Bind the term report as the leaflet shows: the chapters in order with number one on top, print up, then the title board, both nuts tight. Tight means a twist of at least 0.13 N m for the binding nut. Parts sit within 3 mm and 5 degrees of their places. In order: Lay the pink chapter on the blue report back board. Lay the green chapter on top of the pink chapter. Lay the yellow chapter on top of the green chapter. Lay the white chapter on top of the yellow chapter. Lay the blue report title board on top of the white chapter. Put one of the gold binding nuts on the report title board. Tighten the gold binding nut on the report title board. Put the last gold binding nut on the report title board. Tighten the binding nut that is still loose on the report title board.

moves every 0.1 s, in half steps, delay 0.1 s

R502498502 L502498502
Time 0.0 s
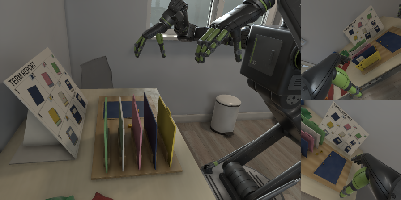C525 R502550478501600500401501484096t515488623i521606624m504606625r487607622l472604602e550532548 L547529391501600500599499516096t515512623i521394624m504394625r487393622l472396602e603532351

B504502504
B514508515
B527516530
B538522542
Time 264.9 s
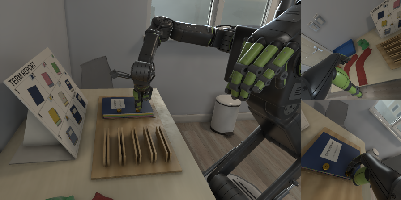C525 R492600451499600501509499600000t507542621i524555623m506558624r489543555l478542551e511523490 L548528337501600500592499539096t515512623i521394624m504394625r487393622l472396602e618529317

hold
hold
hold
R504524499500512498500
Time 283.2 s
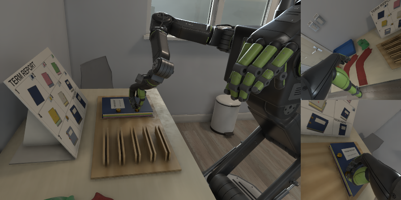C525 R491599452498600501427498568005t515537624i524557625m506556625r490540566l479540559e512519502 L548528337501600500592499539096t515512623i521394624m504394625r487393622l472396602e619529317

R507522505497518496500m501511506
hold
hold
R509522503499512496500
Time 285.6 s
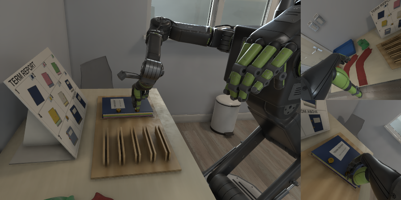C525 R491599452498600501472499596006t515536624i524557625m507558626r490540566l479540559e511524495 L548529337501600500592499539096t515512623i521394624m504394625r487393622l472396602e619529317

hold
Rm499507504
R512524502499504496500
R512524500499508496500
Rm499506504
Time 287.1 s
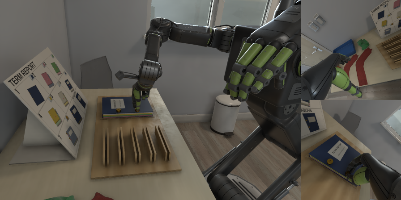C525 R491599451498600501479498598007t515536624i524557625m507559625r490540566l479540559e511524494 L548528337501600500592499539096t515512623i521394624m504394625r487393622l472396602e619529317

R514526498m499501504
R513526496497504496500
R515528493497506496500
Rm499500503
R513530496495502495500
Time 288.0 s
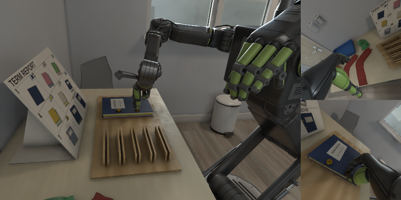C525 R491599451498600501483498598007t515536624i524557625m507560627r490540566l479540559e511525493 L548528337501600500592499539096t515512623i521394624m504394625r487393622l472396602e619529317

R517532491497506494500m499496501
hold
Rm499495500
R515532493495500495500m499494500
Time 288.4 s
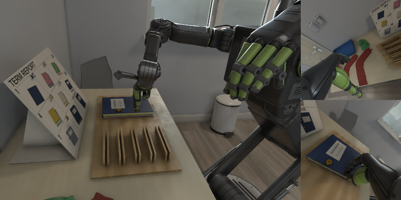C525 R491599451498600502486497599007t515536624i524557625m507560626r490540566l479540559e511525492 L548528338501600500592499539096t515512623i521394624m504394625r487393622l472396602e619529317

hold
R515530491495502497500m498493500e501508492
R514532489495512497500e502500486
R514532487495520495500m498492500e501504482
R514532489493514495500m499492500e499508484
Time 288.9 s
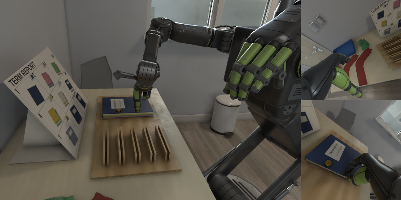C525 R491599451497600503492497600007t515536624i524557625m506560626r490540566l479540559e511524491 L548528338501600500592499539096t515512623i521394624m504394625r487393622l472396602e618530317

Rm499491499
hold
R514532487495500495500m499490499
hold
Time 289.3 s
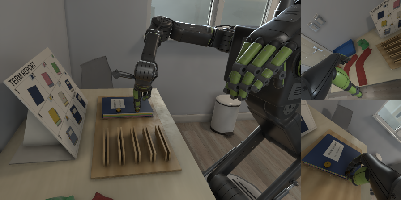C525 R491599451498600502496497600007t515536624i524557625m506560625r490540566l479540559e511522490 L548528338501600500592499539096t515512623i521394624m504394625r487393622l472396602e619529317

R516530487
R516530487493500495500m499489499
R514532486493510495500
R513532484493520497500
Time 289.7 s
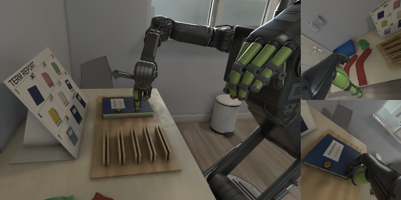C525 R491599451498600502498498600007t515536624i524557625m506560626r490540566l479540559e511523490 L548528338501600500592499539096t515512623i521394624m504394625r487393622l472396602e619529317

R515532483493516497500m499488499
hold
Rm499487498
R514534486m499486497
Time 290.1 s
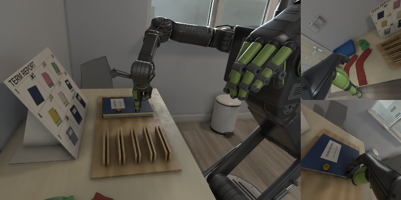C525 R491599451498600503507497600007t515536624i524557625m506560626r490540566l479540559e511523489 L548528338501600500592499539096t515512623i521394624m504394625r487393622l472396602e619529317

R513534484493502495500
R511534482493518495500m499486497
R509536480493532497500m499485496
R509536480493526497500
Rm498484496
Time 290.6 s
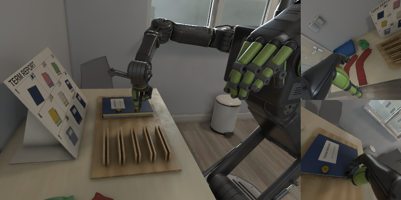C525 R491599451498600503520497598007t515536624i524557625m507560626r490540566l479540559e511525488 L548528338501600500592499539096t515512623i521394624m504394625r487393622l472396602e619529317

hold
Rm497483495
R509534480491502497500
R507536481491516497500m497482495
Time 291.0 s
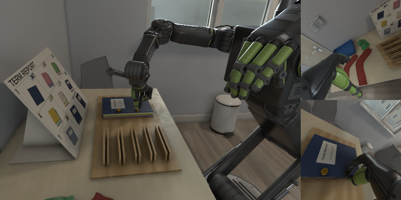C525 R491599451499600504524497597007t515536624i524557625m508560626r490540566l479540559e511525487 L548528338501600500592499539096t515512623i521394624m504394625r487393622l472396602e619529317

R505536479491530497500
R507536479491522497500m499482494
R508536476492508499500
Rm500483495
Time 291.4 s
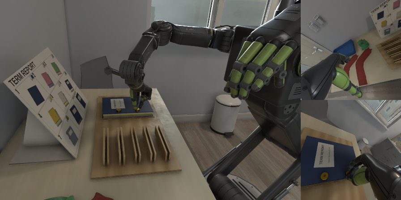C525 R491599451500600503538497592006t515536624i524557625m505558625r490540566l479540559e511527487 L548528338501600500592500539096t515512623i521394624m504394625r487393622l472396602e619529317

Rm500504502
R505530491493500497500i498493500m501512504
R503524495i497492499m501512503
R502516498i497490499m501508502
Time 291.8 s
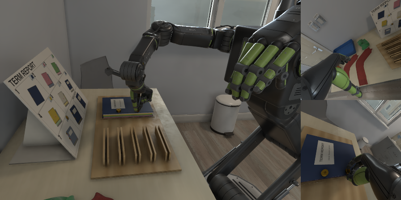C525 R491600449498600503539498592005t515536624i526563626m506549623r490540566l479540559e511527486 L548528337501600500592499539096t515512623i521394624m504394625r487393622l472396602e619529317

R502510498i497490498
R502502498t500496500i497494498m500508501e500488500
R502492498i497496497
R500484498496496499500i497495497m500506500
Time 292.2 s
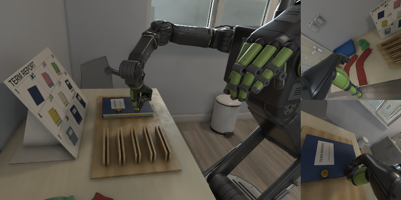C525 R491599449499600502539499592009t515536624i525561627m506558625r490540566l479540559e511525487 L548528337501600500592499539096t515512623i521394624m504394625r487393622l472396602e619529317

R489482498498484498500i498493496m500501500
R476486500500466500500i501502500m500499500
R457494497500444500500i502504501
R442498496500428500500i502504502
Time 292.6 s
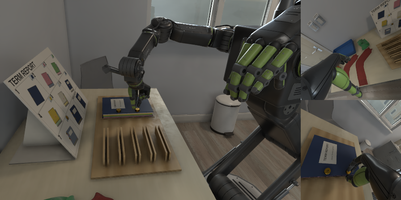C525 R488597448500600501527499596012t515533624i522557624m506562625r490540566l479540559e511523486 L548528337501600500592499539096t515512623i521394624m504394625r487393622l472396602e619529317

R441502498500428502500i501502501
R449504498500436502500
R465504500500456502500
R482504501500474500500
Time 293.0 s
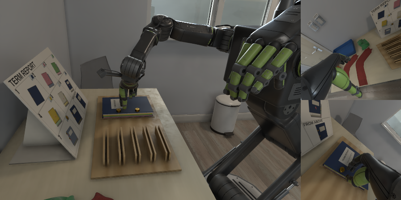C525 R476597447500600501477500597014t515533624i524561625m506562625r490540566l479540559e512521486 L548528337501600500592499539096t515512623i521394624m504394625r487393622l472396602e619529317

R492502501
hold
R500498502498500502500
hold
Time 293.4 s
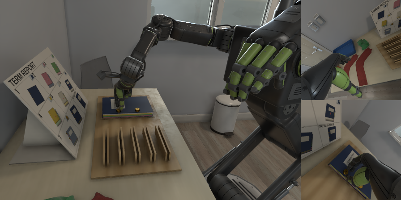C525 R473598447500600501465500594014t515533624i524561625m506562625r490540566l479540559e512521487 L548528337501600500592499539096t515512623i521394624m504394625r487393622l472396602e619529317

hold
R503504504
R503508504
R503510504
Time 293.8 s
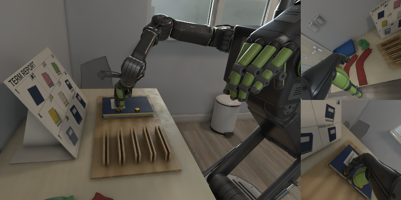C525 R474598447500600500465500594014t515533624i524561625m506562625r490540566l479540559e511521487 L548528337501600500592499539096t515512623i521394624m504394625r487393622l472396602e619529317

R502512502
R502512502500502500500
R505516503500504498500
R507520503500504498500
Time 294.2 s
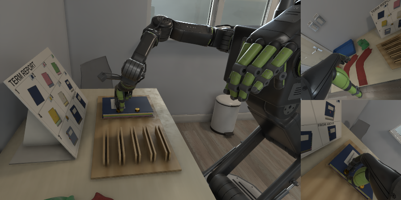C525 R474600447499600500466499594014t515533624i524560625m506562625r490540566l479540559e511522487 L548528337501600500592499539096t515512623i521394624m504394625r487393622l472396602e619529317

R509522503500504498500i500502501
hold
Ri500503501
hold
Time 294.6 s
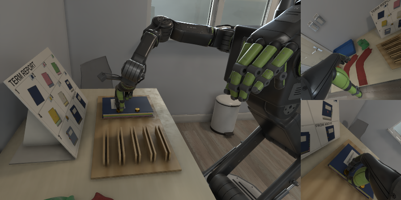C525 R474600448498600501469498595013t515533624i524559624m506562625r490540566l479540559e511522486 L548528337501600500592499539096t515512623i521394624m504394625r487393622l472396602e619529317

Ri499504502
R511522502
R512524502497504494500i500505502
R514526502497506494500i500505502
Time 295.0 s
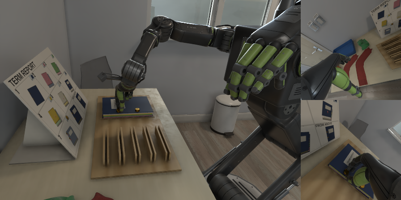C525 R474600448497600501469498595013t515533624i523560625m506562625r490540566l479540559e511522486 L548528337501600500592499539096t515512623i521394624m504394625r487393622l472396602e619529317

R514528502499504494500
Ri500505502
hold
Ri500505502
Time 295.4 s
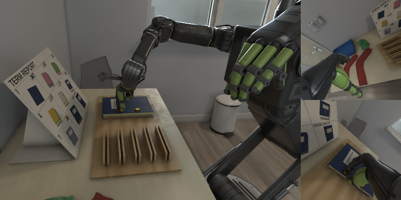C525 R474600448497600501472498596014t515532624i523561625m506562625r490540566l479540559e511523486 L548528337501600500592499539096t515512623i521394624m504394625r487393622l472396602e619529317

hold
R515530504499504492500
R519532503499508492500
hold
Ri500505503
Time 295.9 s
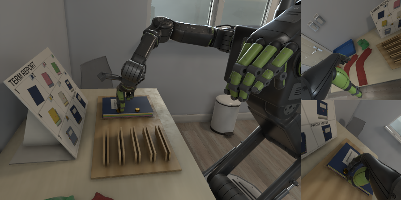C525 R475600448497600501476498597014t515532624i524561625m506562625r490540566l479540559e511523486 L548528337501600500592499539096t515512623i521394624m504394625r487393622l472396602e619529317

hold
hold
R512532500497504492500i500506502
R512534500497506492500
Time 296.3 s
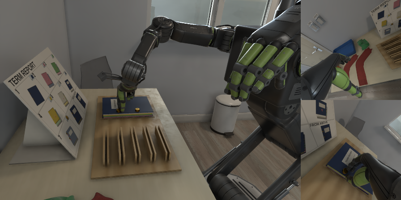C525 R475600448497600501476498597014t515532624i524561626m506562625r490540566l479540559e511523485 L548528337501600500592499539096t515512623i521394624m504394625r487393622l472396602e619529317

Ri500506501
hold
R512534502
hold
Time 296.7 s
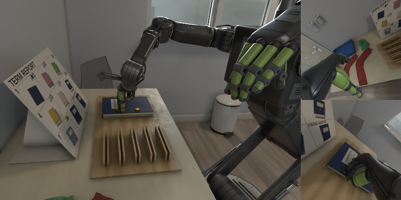C525 R475600447496600501479498598014t515532624i524562625m506562625r490540566l479540559e511523485 L548528337501600500592499539096t515512623i521394624m504394625r487393622l472396602e619529317

R512532502
R509524503
R505514503
R503504504
R501496504i500502501
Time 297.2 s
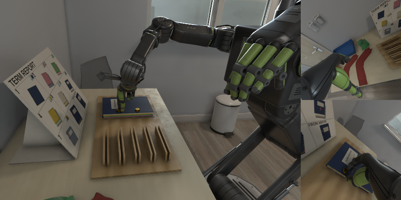C525 R475600447498600501478499598014t515532624i524562626m506562625r490540566l479540559e511523485 L548529337501600500592499539096t515512623i521394624m504394625r487393622l472396602e619529317

R495490505500498498500t500505499i500496499m500497499
R490484504498494500500t501508498i499492497m500496498r500500498l500500499
R488488502498490500500t501508498i499493498m500496499r500500497l500500497
R486494502500488500500t501506498m500497499r500500497
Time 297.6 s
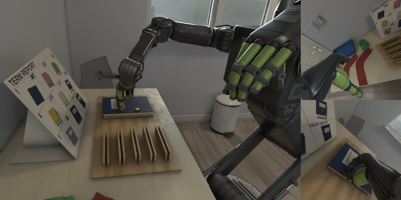C525 R474598448499600500476500597008t515536623i523560625m506559624r490540566l479540559e511522486 L548528337501600500592499539096t515512623i521394624m504394625r487393622l472396602e619529317

R488498502500490500500t499497501i500501501m500501501r500500502l500499502
R494500501500494500500t500502500i500499500m500499500r500500501l500500501
R498500502500496500500t499496502i501501501m500501501r500500502l500500502
Rt499496502m500501501r500500501
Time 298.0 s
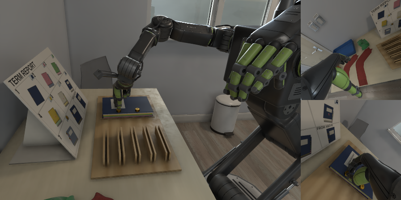C525 R471598448500600500469500595004t516539623i523558625m506558624r490540565l478539558e512522486 L548528337501600500592499539096t515512623i521394624m504394625r487393622l472396602e619529317

Ri501502500
Ri500501500
Rt500499500l501500501
R500504502
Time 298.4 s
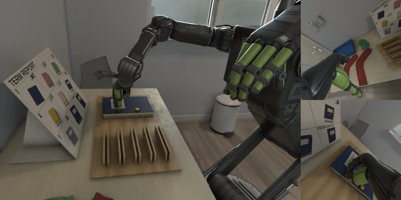C525 R471598448500600500468500595008t515535625i524559625m506559625r490540566l478539559e511522486 L548528337501600500592499539096t515512623i521394624m504394625r487393622l472396602e619529317

R502508502
R504512501
R504512501
R506514501500502500500
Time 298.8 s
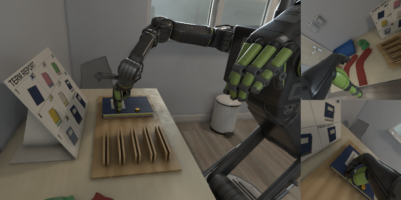C525 R471600448499600501469499595009t515535625i524559625m506558624r490540566l479539560e511523486 L548528337501600500592499539096t515512623i521394624m504394625r487393622l472396602e619529317

R508518499500504498500
R510518498498504498500m500502502
R512520498498504498500
Rm500503504
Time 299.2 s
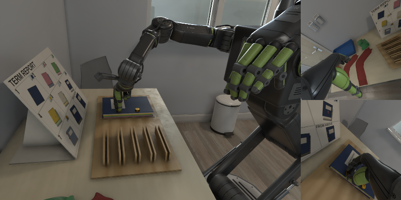C525 R472600448498600500471499596008t515535625i524559626m506557623r490540566l479539560e511523485 L548528337501600500592499539096t515512623i521394624m504394625r487393622l472396602e619529317

Rm500504504
hold
Rm500505505
R508520499499502496500t500501500i500499500m500505504
R506520499497514496500t501506498i499497499m500502502r500500499l500500499
R506520499498524498500t501508498i499496499m500501501r500500497l500500498
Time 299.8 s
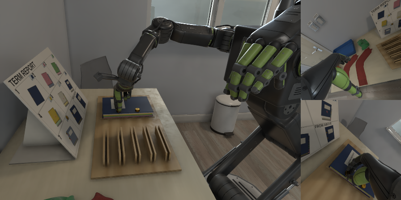C525 R472600447499600501474499597008t515535625i524559626m506557623r490540566l479539560e511524485 L548528337501600500592499539096t515512623i521394624m504394625r487393622l472396602e619529317

R506520499498518498500t501508498m500500501l500500497
Rt501507498i500496499m500499501r500500497
Rt501506498r500500497l500500498
Rt501507497m500498500r500500497l501501498
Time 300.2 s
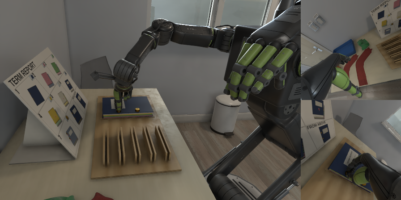C525 R472600447499600500484499599002t515540623i524557625m506558623r490540563l479539557e512525483 L548528337501600500592499539096t515512623i521394624m504394625r487393622l472396602e619529317

R506520499500502498500t501508497i499496498m499497500r500500497l501501498
R506520499500512498500r500500497l501501498
R504520497498522498500l500500498
R506520497497518496500t502510497m500496500r500501498l500500498
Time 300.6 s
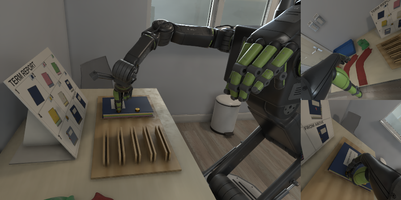C525 R472600447499600501491499600002t514540623i523556624m506558623r490540559l479540554e512526482 L548528337501600500592499539096t515512623i521394624m504394625r487393622l472396602e619529317

Rt503511496i499496499r500501498l500500498
Ri499495499m500495500l500501498
Rr499501499
R506520499498502498500t503510497i499496499
R508522497498514498500t503509497m499496500r500501499
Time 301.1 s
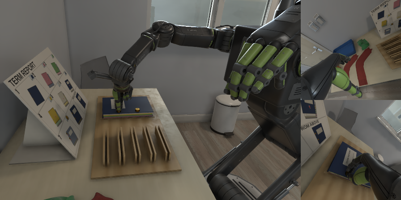C525 R472600447499600501496499600001t514541623i524555625m506559623r490541557l478541551e512527481 L548528337501600500592499539096t515512623i521394624m504394625r487393622l472396602e619529317

R510524496498524498500t503508497i499497499r500502499
Rt503507498i499498499m500497501
R512524496497506496500t503506498i499499499
hold
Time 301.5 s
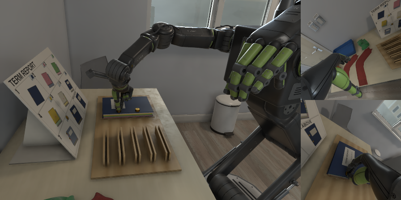C525 R472600447499600501508499600001t513541623i523555625m506559623r490543556l478541551e512528479 L548528337501600500592499539096t515512623i521394624m504394625r487393622l472396602e619529317

hold
R511526494498512498500
R513526492498524498500t503508497i499497499m499496500
R513528492497518496500
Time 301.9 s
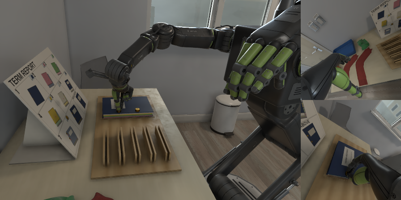C525 R472600448498600501512499599002t513541623i523556624m507559623r490543556l478541551e512529478 L548528337501600500592499539096t515512623i521394624m504394625r487393622l472396602e619529317

hold
Rt504509497i499496499m499495500
R513526492497500496500t504510496
Rt504511496m499494500
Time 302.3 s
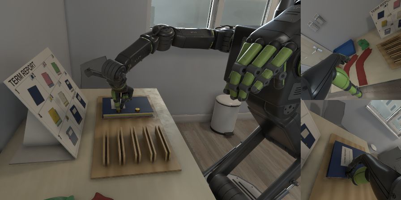C525 R472600448498600501520499598002t513541623i523555624m507559623r490543556l478541551e513530477 L548528337501600500592499539096t515512623i521394624m504394625r487393622l472396602e619529317

hold
R513528492497502496500
R512528490497512496500
R512530488495522497500
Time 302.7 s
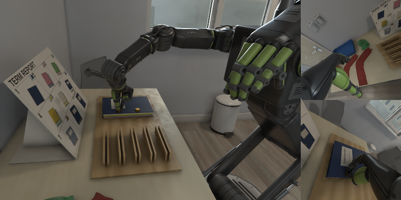C525 R472600447498600502523499597002t513541623i523555624m507559623r490543556l478541551e513530476 L548528337501600500592499539096t515512623i521394624m504394625r487393622l472396602e619529317

R514530487495518497500t504510497m499495500
hold
hold
hold
R512532486495512497500t504508497i499497499
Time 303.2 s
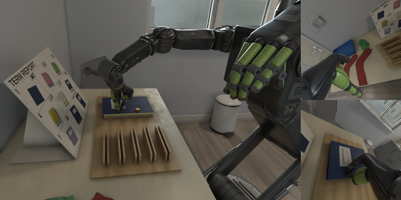C525 R472600447498600502533499595002t512541623i523556625m507560623r490543556l478541551e513532474 L548528338501600500592499539096t515512623i521394624m504394625r487393622l472396602e619529317

R511532484495524497500m499495500
R513532484495518497500t504507497
hold
Rt504508497
